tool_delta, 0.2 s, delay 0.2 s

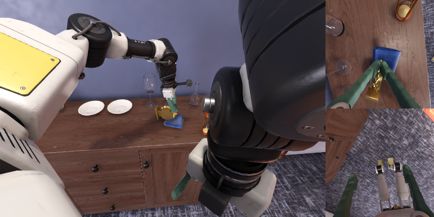R 86 337 117, 0 100 0, 77 0 -64, 124. L 63 508 668, 20 97 9, -23 14 -96, 0. Camera 1394, 0 60 80, 100 0 0

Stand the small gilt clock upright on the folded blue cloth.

R500500500 L502500497500500500540
